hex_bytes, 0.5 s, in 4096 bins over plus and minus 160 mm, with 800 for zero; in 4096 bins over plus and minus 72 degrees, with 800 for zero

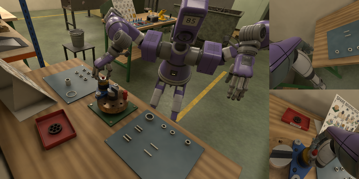R -129 456 686, 0 100 -1, -93 -1 -36, 27, tips 13 25 124, 25 66 126, 6 68 126, -10 41 58. L 417 348 515, 0 100 0, 34 0 94, 96, tips 15 12 123, 21 -106 124, 4 -106 125, -13 -107 122. Base. Camera 604, 5 60 80, 100 -8 0

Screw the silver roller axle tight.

8017F77FD80F7F927E9CD80A7BE8027F38527F5800848807800800841800800800800800800000800800800800800800800800800800800800800800800
